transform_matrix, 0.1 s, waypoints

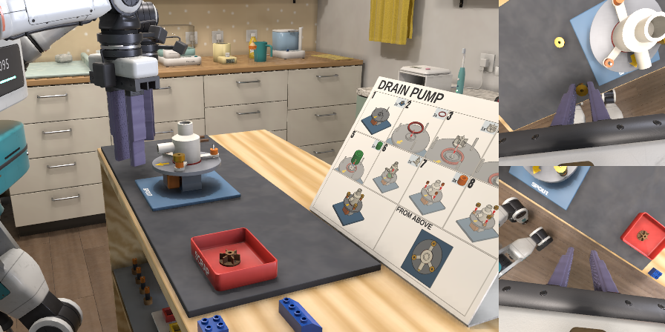R 446 -260 163, 0 0 -100, 71 -71 0, 34. L 429 57 118, 0 0 -100, 6 -100 0, 23. Camera 613 -1081 416, 4 95 -32, 100 -4 0
right matrix: 0.709 0.706 -0.003 0.446 0.706 -0.709 0.001 -0.260 -0.002 -0.002 -1.000 0.163; gripper: 0.034
left matrix: 0.998 0.061 0.000 0.429 0.061 -0.998 -0.002 0.057 0.000 0.002 -1.000 0.118; gripper: 0.023

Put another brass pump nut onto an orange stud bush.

right matrix: 0.714 0.700 -0.004 0.446 0.700 -0.714 -0.001 -0.260 -0.004 -0.002 -1.000 0.163
left matrix: 0.935 0.354 0.000 0.435 0.354 -0.935 -0.002 0.051 0.000 0.002 -1.000 0.130; gripper: 0.000
